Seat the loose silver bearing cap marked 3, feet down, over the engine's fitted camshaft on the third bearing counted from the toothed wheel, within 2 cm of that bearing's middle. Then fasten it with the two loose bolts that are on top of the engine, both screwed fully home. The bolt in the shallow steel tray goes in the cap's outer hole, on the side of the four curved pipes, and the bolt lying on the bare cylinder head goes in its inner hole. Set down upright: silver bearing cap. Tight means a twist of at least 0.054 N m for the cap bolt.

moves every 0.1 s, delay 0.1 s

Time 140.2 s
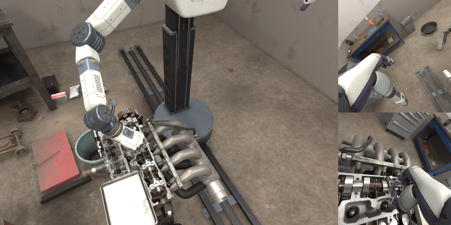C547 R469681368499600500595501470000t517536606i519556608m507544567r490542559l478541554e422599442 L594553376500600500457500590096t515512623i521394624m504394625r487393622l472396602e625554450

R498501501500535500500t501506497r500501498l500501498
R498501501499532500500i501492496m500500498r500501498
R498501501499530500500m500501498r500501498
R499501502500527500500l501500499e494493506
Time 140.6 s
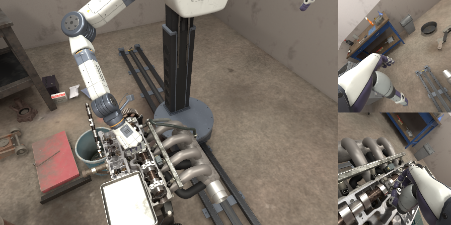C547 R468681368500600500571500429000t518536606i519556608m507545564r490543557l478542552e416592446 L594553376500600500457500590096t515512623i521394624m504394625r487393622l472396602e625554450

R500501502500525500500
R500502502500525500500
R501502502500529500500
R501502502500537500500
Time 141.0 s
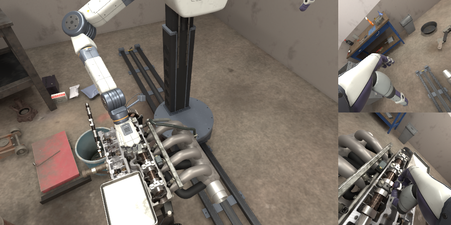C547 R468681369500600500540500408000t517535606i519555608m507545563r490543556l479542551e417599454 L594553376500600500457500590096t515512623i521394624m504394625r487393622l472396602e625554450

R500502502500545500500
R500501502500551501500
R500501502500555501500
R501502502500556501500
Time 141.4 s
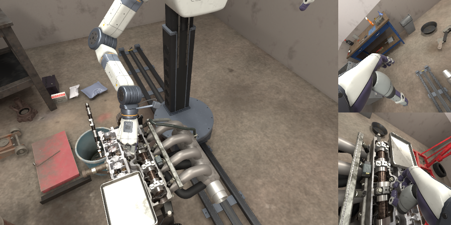C547 R467681369501600500472500404000t517535606i519555608m507545563r490543556l479542551e437623467 L594553376500600500457500590096t515512623i521394624m504394625r487393622l472396602e625554450

R502502502500556501500e568537494
R502501501501556501500
R502501501501556501500
R503501500501556501500e561509467
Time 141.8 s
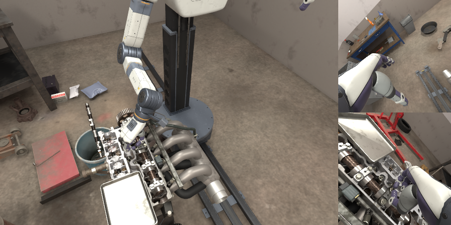C547 R467681370501600500412500453000t517535606i519555608m507545563r490543556l479542551e464635462 L594553376500600500457500590096t515512623i521394624m504394625r487393622l472396602e625554450

R503501500501557500500
R503501499501556500500
R503501499501552501500
R503501499501533501500
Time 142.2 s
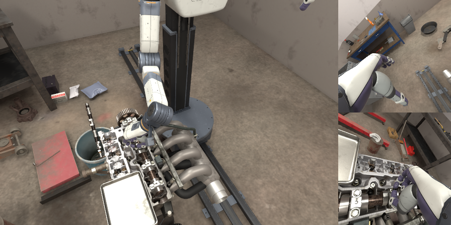C547 R468681371500600499404500530000t517535606i519555608m507545563r490543556l479542551e484633446 L594553376500600500457500590096t515512623i521394624m504394625r487393622l472396602e625554450

R502501498501514500500
hold
hold
Rt501506498i501495497
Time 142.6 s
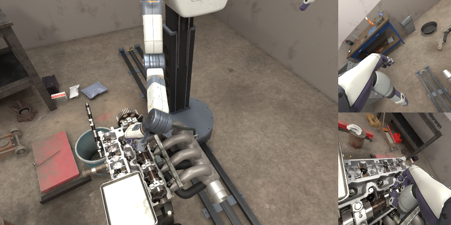C547 R468681371500600500409500541000t517535606i519555608m507545563r490543556l479542551e486632443 L594553376500600500457500590096t515512623i521394624m504394625r487393622l472396602e625554450

R501501498500499500500t500502499i500498499
R501500498t500499500i500501500
R501500499500495500500t500496501i499503500
R500500499501477500500t500494502i499505500e482506516
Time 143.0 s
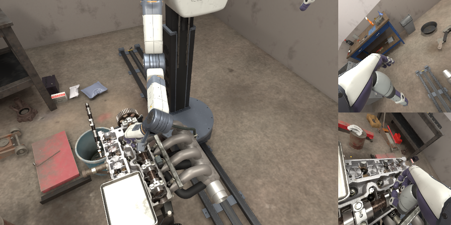C547 R468681370500600499408500539002t517534606i518557608m507545563r490543556l479542551e486632443 L594553376500600500457500590096t515512623i521394624m504394625r487393622l472396602e625554450

R499500500501457500500t500497500
R498499500500446500500i500504500m500499505r500498504l500499501
R499499500500444499500t501501499i500503500m500500506r500499504l501498505
R499500500500444499500m500500506r500499505l500499504e442496534
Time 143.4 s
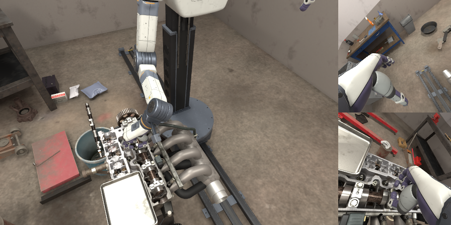C547 R468681370500600500404500472007t517531606i518562608m507544567r490542559l479541553e470636458 L594553376500600500457500590096t515512623i521394624m504394625r487393622l472396602e625554450

R500501499500444500500m500500506r500500502l500499503
R500500499500444500500r500500502l500500502
R500500499500444499500m500499504r500500502e434470513
R500499499500444499500l500500502
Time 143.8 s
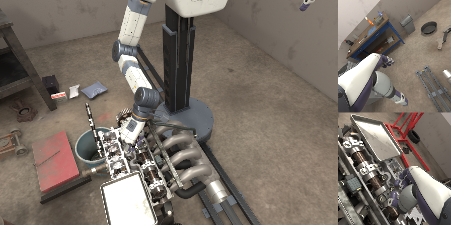C547 R468681369499600501453500412007t517532606i518563608m507544573r490542563l479540556e445628467 L594553376500600500457500590096t515512623i521394624m504394625r487393622l472396602e625554450

R500499499500444499500r500500502
R501499499500447499500l500500502
R501500499500450498500r500499501e451435463
R500500499500458498500r500499501
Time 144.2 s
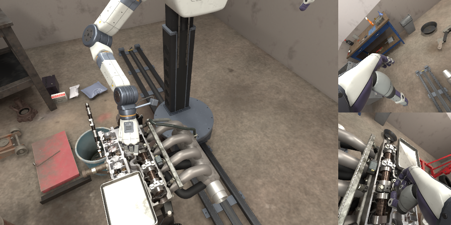C547 R469681369499600501527501404007t517532606i518563608m507544574r490542564l478540559e421607459 L594553376500600500457500590096t515512623i521394624m504394625r487393622l472396602e625554450

R498499498500467499500l501499501
R499499498500474499500r500499501
R498498498500476499500
R497499498500475500500
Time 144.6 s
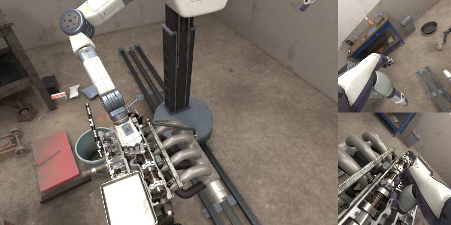C547 R468681369500600501564501423007t517532606i518563608m507544574r490540566l479539560e416590446 L594553376500600500457500590096t515512623i521394624m504394625r487393622l472396602e625554450

R499499498500472500500
R502500499500470499500e512523500
R502499499500468499500
R501500501500462499500
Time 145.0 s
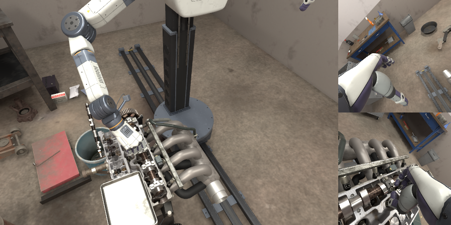C547 R468681369500600501590501456007t517532606i518563608m507544574r490540566l479539560e420596444 L594553376500600500457500590096t515512623i521394624m504394625r487393622l472396602e625554450

R501499499499452500500
R502501500500446500500
R502500500500445500500
R502500501501444501500
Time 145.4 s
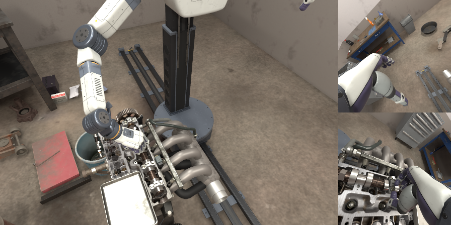C547 R469681369501600499596499527007t517532606i518563608m507544574r490540566l479539560e433602432 L594553376500600500457500590096t515512623i521394624m504394625r487393622l472396602e625554450

R501500501500444501500
R501501501500443501500
R499501501500443502500
R499500500500458502500
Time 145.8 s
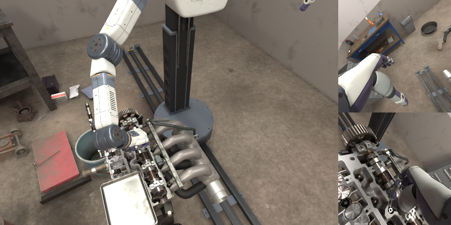C547 R470681369501600499548500588007t517532606i518563608m507544574r490540566l479539560e448602418 L594553376500600500457500590096t515512623i521394624m504394625r487393622l472396602e625554450

R499500499501480502500
hold
R499500500500499501500
hold
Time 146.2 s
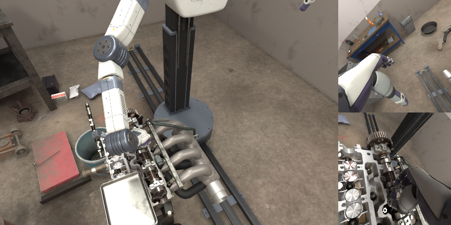C547 R469681369500600500531500595007t517532606i518563608m507544574r490540566l479539560e452602416 L594553376500600500457500590096t515512623i521394624m504394625r487393622l472396602e625554450

hold
Rt500501500i500498499
Rt500505501i500495500
R500501500500501500500t500505500
Ri500495500
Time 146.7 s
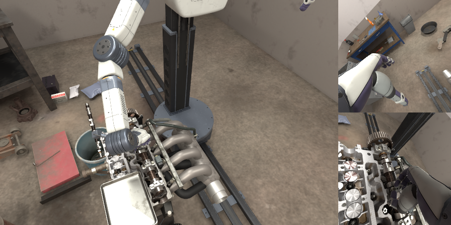C547 R469681369500600500531500595001t517535607i518559608m507544574r490540566l479539560e452602416 L594553376500600500457500590096t515512623i521394624m504394625r487393622l472396602e625554450

Rt500498500i501495500
Ri500499499
R500500500500504500500t501501498i501497498m500500499r500500499l500500499
R499500499500523500500m500500497r500500497l500500498e487499506
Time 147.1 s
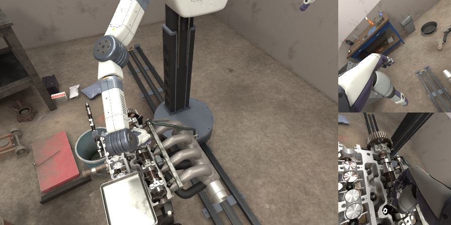C547 R469681369500600500534500594001t518534606i519557608m507544574r490540566l479539559e451602416 L594553376500600500457500590096t515512623i521394624m504394625r487393622l472396602e625554450

R499501498500543500500t501503498i501496498l500500497
R498501498500553500500t500503499m500500497r500500497
R498500499499556500500i500496499m500500497r500501498l500501498
R497500499499556500500m500500497r500501498l500501498
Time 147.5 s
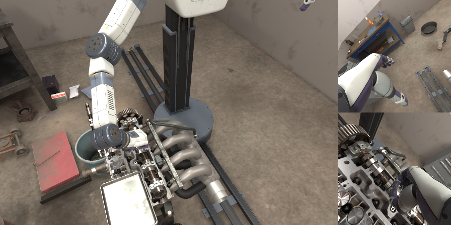C547 R469681369499600500585501552000t517535605i519556607m507544570r490540562l479539556e439603426 L594553376500600500457500590096t515512623i521394624m504394625r487393622l472396602e625554450

R497500499500557499500t501504499i501495498m500500497r500501498e457493540
R497501499500556499500t501505498i501494497m500500497r500501498l500501498
R497501500499554500500t501506498i501493497r499501498l500501498
R498501500499547500500m500501498r499501497l500501498
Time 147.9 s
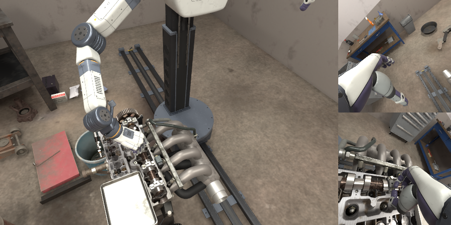C547 R469681368499600500597501475000t518536605i519556608m507544566r490542560l478541554e423599441 L594553376500600500457500590096t515512623i521394624m504394625r487393622l472396602e625554450

R498501500499538500500t501507497i502492496m500501498l500501498
R498501500500534500500m500501498r500501498l500501498
R498502501500531500500m500500498r500501498
R499502502500528499500e493495509
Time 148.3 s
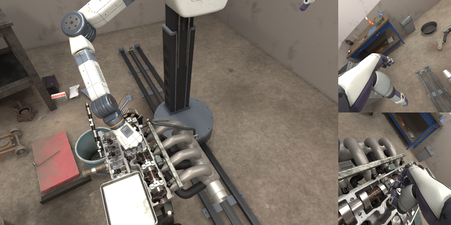C547 R468681368499600501573501431000t518536606i520556608m507545564r490543557l478542552e417591445 L594553376500600500457500590096t515512623i521394624m504394625r487393622l472396602e625554450

R500501502500526499500e498512518
R501501502500526500500
R501502502500529500500
R501502502500537500500
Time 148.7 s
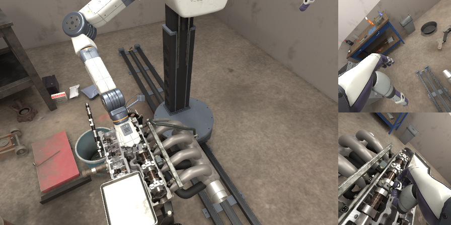C547 R468681369500600501541500409000t517536606i520556608m507545563r490543556l478542551e418599454 L594553376500600500457500590096t515512623i521394624m504394625r487393622l472396602e625554450

R500502502500544501500
R500501502500551501500
R500501502500555501500
R501501502500557501500
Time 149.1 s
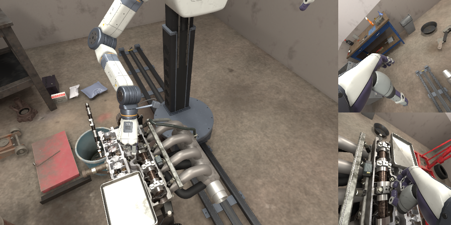C547 R467681369501600500473501404000t517536606i520556608m507545563r490543556l478542551e437623467 L594553376500600500457500590096t515512623i521394624m504394625r487393622l472396602e625554450

R501502501500556501500
R502502501500556501500
R502501501501556501500e565517474
R502501500501556501500
